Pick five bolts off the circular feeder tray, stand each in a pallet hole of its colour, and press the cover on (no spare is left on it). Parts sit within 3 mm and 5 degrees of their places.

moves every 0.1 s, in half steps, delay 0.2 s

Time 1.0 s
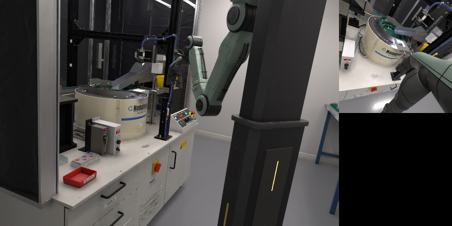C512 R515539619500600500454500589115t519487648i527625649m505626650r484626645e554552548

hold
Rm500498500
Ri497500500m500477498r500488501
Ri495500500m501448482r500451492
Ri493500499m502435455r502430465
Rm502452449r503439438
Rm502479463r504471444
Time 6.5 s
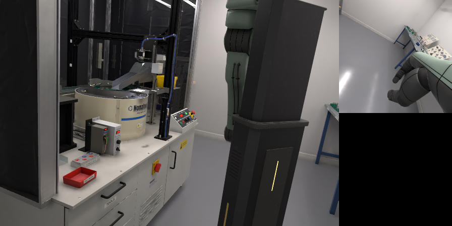C512 R644567611506599510567488573011t520535648i521577650m508553590r486548580e588577533

B510500494
B521500487
B532499480
B541499475
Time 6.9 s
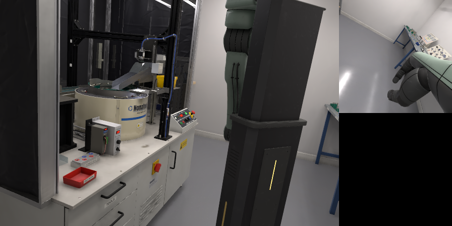C512 R644567612506599511568488572011t520535648i521577650m508553590r486548580e587577535

R500502504 B548499472
B553499469
B555498466
B554498467
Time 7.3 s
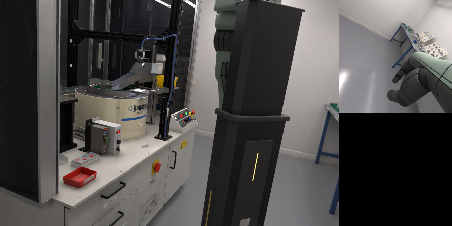C512 R645567625507599510574488567011t520535648i521577650m508553590r486548580e583577550

B550499471
B543499475
B535499478
B526499485
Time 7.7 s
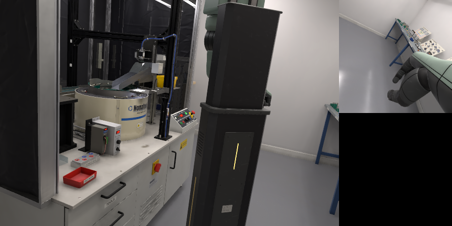C512 R648567640507599509580489559011t520535648i521577650m508553590r486548580e579577571

R500498496 B515500492
B505500499
B500500507
B501500514
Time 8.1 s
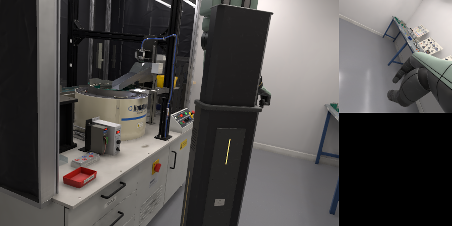C512 R649567646508599508582489556011t520535648i521577650m508553590r486548580e578577582

B503500522
R496502506 B505500529
B507500537
B507500543
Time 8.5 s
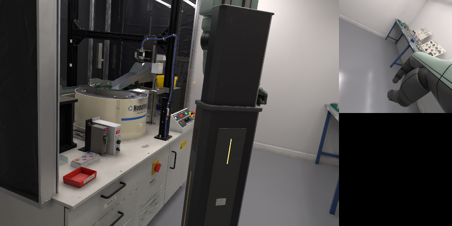C512 R644567650507599509579489560011t520535648i521577650m508553590r486548580e576577583

B508500548
B509500553
B510500558
R498500502 B510500561
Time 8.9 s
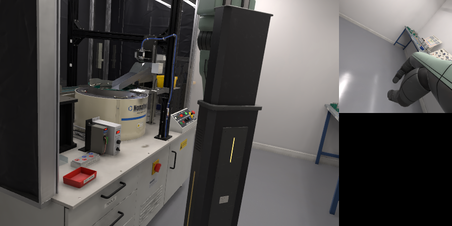C512 R627567664506599510570489570011t520535648i521577650m508553590r486548580e570577588

B511500563
B511500565
B511501566
B511501566
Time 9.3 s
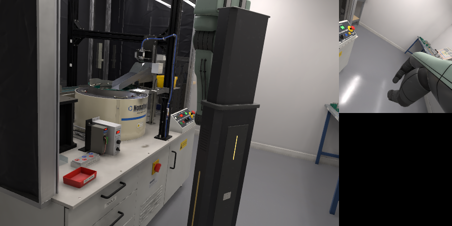C512 R602567679504599511556489582011t520535648i521577650m508553590r486548580e560577593

B511501564
B511500562
B510500559
B509500556
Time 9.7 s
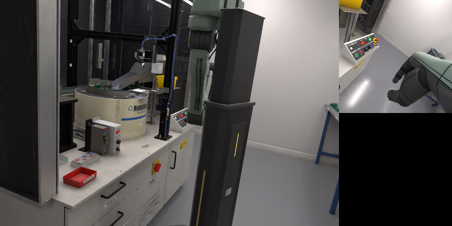C512 R572567689502599512538489592011t520535648i521577650m508553590r486548580e549577597

B509500552
B508500545
B507500539
B506500532
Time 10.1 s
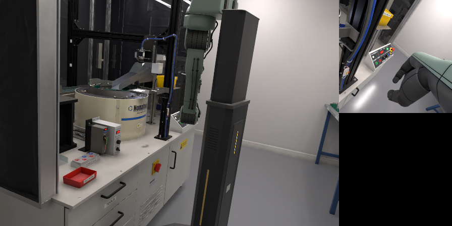C512 R546567693500599512522489597011t520535648i521577650m508553590r486548580e538577598

R502500500 B504500525
B503500517
R504500500 B502500510
hold
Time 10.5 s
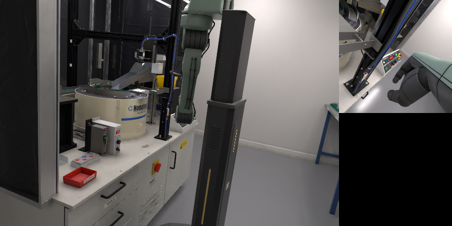C512 R532567693499599512513489599011t520535648i521577650m508553590r486548580e532577597

hold
hold
R495508482500488498500 B500500500
R489520462502476496500
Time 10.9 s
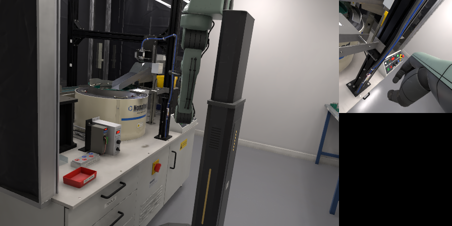C512 R530567693498599512512489599011t520535648i521577650m508553590r486548580e531577597

R482530445500466496500
R475538431496456496500
R471540427492450494500
R467540427490448492500
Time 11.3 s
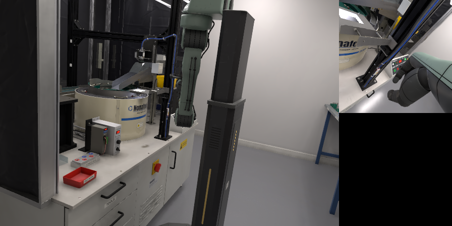C512 R527572684499599511490489599011t520535648i521577650m508553590r486548580e532579589

R461538429488450492500
R454534434490450492500
R438528438492452488500
R424524443493458484500
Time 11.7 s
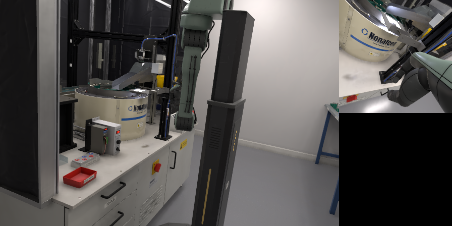C512 R519581667502600505453497588011t520535648i521577650m508553590r486548580e531580576

R421514461497470484500
R425504477503480484500
R429500487507486484500
R432494494509490486500
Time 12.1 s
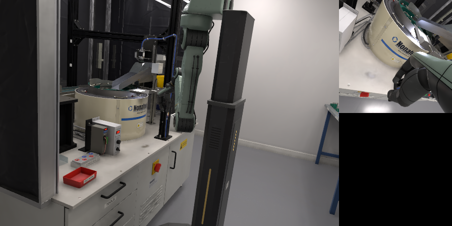C512 R504585657514599504431507572011t520535648i521577650m508553590r486548580e531581571

R434488502514494487500
R434486508515498485500
R432480514519500485500
R431472521521502485500
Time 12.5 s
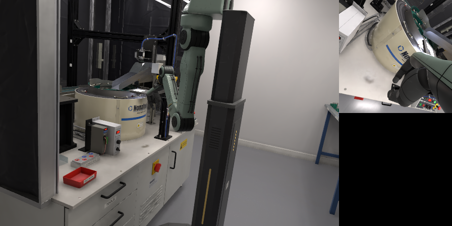C512 R489584657526596514428510568011t520535648i521577650m508553590r486548580e529581573

R429468525523504485500
R423462531525508483500
R417454533525512481500
R413450533525514481500
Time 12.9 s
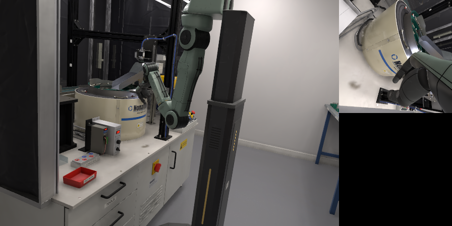C512 R474577662539588529431507572011t520535648i521577650m508553590r486548580e522580580

R413448531523516479500
R415446529521518479500
R417448527521520479500
R421452523519520481500
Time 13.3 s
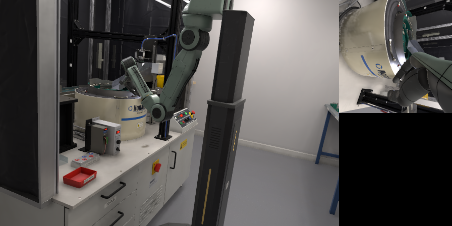C512 R455565670556574537441503581011t520535648i521577650m508553590r486548580e502574589

R425456521519520481500
R431460519517518481500
R437462518515516481500
R447468516515514483500
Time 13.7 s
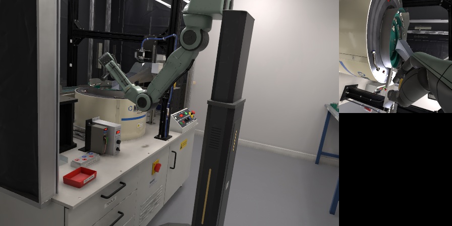C512 R439553675573558536456499590011t520535648i521577650m508553590r486548580e480563595

R458474514513510485500
R472484509510506492500
R490494504504502498500
hold
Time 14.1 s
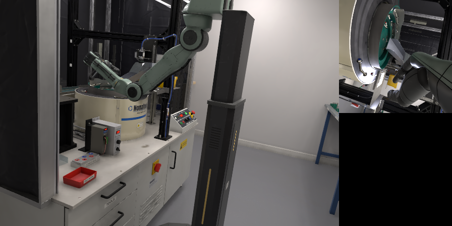C512 R428546679583544533466494594011t520535648i521577650m508553590r486548580e466552599

hold
R500500500
R498488500
R498466502
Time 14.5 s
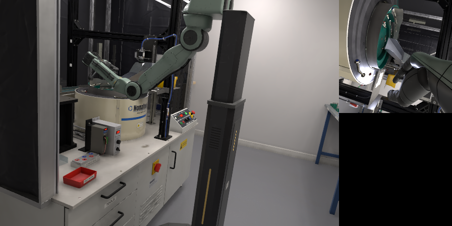C512 R428546679583544533466494594011t520535648i521577650m508553590r486548580e465550599

R492464508
R483480519502502500500
R477518523502500500500
R477564523500498500500
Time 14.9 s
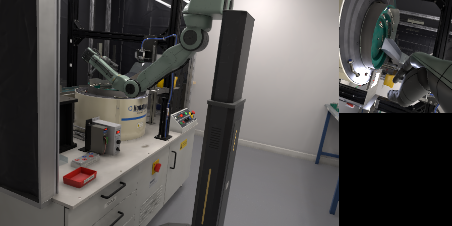C512 R426540680583544533466493594011t520535648i521577650m508553590r486548580e463548600

R485590517
R492590508498496500500
R498576502
R500558500
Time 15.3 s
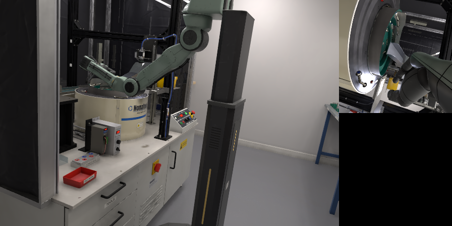C512 R422554685584543534466494594011t520535648i521577650m508553590r486548580e462546602

R502536500
hold
R500502500
hold
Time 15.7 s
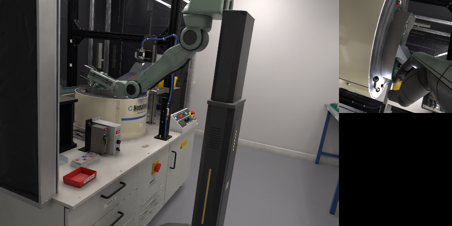C512 R422565685583543534465494593011t520535648i521577650m508553590r486548580e464549601

hold
R500518500t500502500i500499500
R502536500500502500500m500500499r500500499
R502546500t500506499i500495499m500500497r500500497
R500544502t499500500i500499500m500499500r501500500
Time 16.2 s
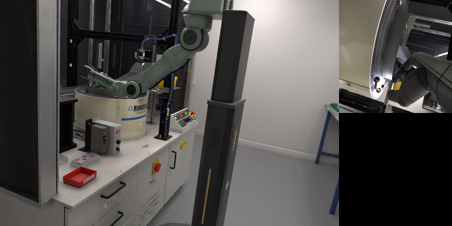C512 R422567685583544535464494593010t520536648i521577650m508553590r486548580e464549601

R500534500t500501500r500500501
R500522500t500504499i500497499m500500499r500500499
Rt500498500i499502500m500500501r500500501
R500502500t500502500i500499500m500501500r500500499
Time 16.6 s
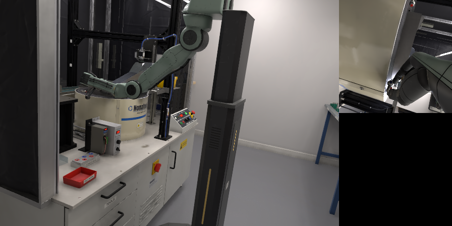C512 R422576685584543534465494594006t519538648i521575649m508552589r487548579e464549601

Rt500504499i500496499m500500498r500500498
Rt501508498i501492498m500500496r500500496
Rt500498501i500503501m500500501r500500501
R500502500t500499502i500502502r500500503
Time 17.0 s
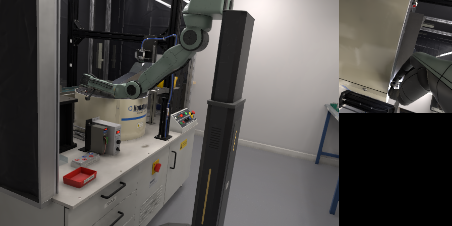C512 R422577685583544534465494594004t520541648i521574649m508553589r487548578e464550601

hold
Rt500503500i500497500
Rt500506500i500495500
hold
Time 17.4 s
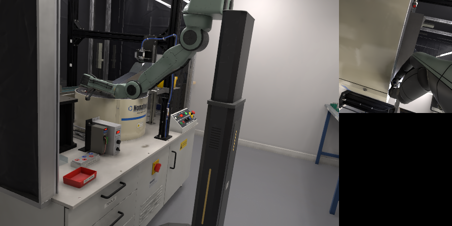C512 R422578685583544534465494594002t519542649i521573650m508553589r487548579e464550601

Rt500505500i500496500
Rt500501499i500498499
Rt501505498i501494498m500500499r500500499
R500498500t501509497i501491497m500499496r500500496
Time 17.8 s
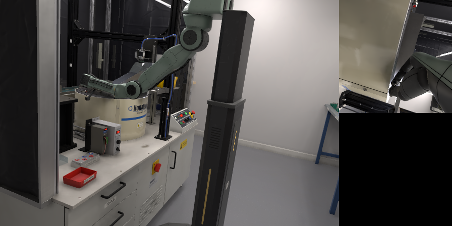C512 R422578685583544534465494594000t519546649i521570651m508553589r487548580e464550601

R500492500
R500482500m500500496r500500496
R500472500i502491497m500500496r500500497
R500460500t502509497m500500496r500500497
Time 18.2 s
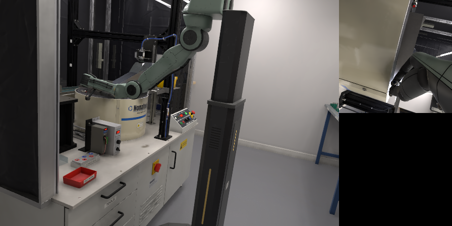C512 R422577685583544534465494594000t519547648i522569650m508552586r487549576e464550601

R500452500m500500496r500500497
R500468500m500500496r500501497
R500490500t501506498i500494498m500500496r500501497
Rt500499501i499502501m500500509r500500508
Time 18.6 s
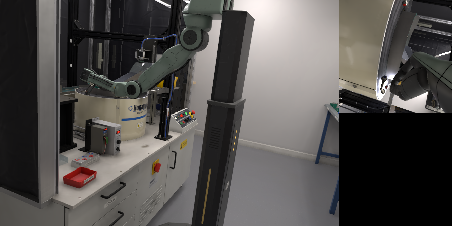C512 R422569685583544534465494593000t520550647i523565649m508552582r487549573e464549601

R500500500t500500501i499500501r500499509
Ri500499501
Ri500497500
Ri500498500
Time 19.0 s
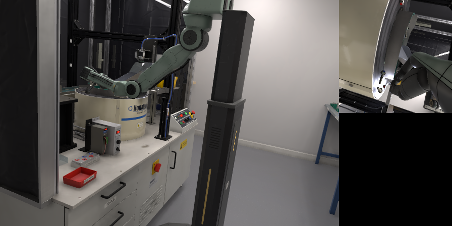C512 R422567685583544534465494594000t519549648i522566650m508552587r487548577e464549601

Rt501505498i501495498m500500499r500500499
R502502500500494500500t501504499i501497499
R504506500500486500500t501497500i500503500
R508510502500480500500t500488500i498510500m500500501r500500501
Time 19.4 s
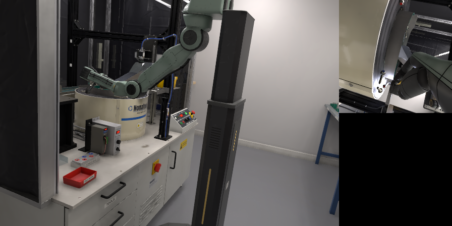C512 R422567685583544534465494594000t519549649i522565650m508552589r487548580e464549601

R508512502502478500500t500486500i498512500
R508512502502480500500
R508512504500480500500
R506510504500484500500
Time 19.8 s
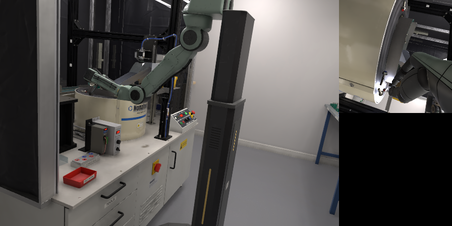C512 R423569686578544545453494588003t519540649i521573650m508552589r487548580e471556598

hold
hold
R500500500
hold
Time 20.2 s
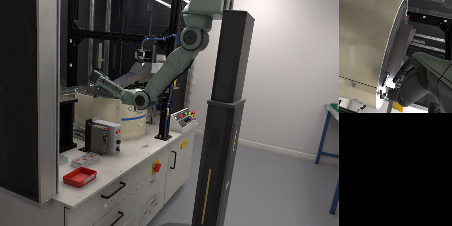C512 R424571687572544553443493582011t519535649i521577650m508552590r487548580e477561595

R500510500t500502500i500498500
R500526500t501505499i501495499m500500498r500500498
R500532500t500501500i500499500m499500500r500500499
R500526500t500504499i500496499m500500499
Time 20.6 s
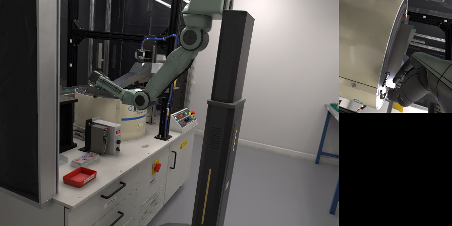C512 R424572687572544553444493582010t519535649i521577650m508552590r487548580e477561595

R500516500498498500500t500499501i500502501m500500501r500500501
R500516500
hold
Rt500499500
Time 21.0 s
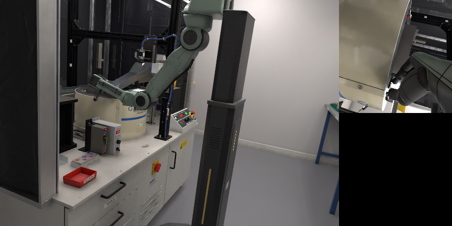C512 R424576687572544554443493582005t520539648i521574650m508552589r487548579e478562595

hold
R500510502
R500500502
R498488502
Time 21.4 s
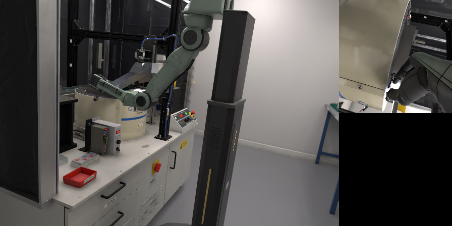C512 R424576687572544554443492582008t520537649i521575650m508552589r487548580e478562595

R498474502
R500472500
hold
hold
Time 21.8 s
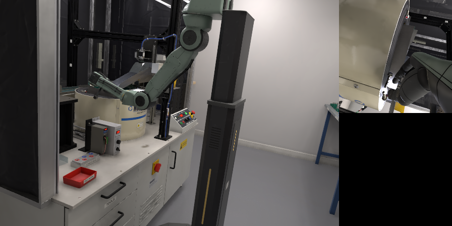C512 R424572687572544554443494582008t520537649i521576651m508552589r487548580e477562595

hold
hold
R500478500t500498500i500502500
R500456500500498500500
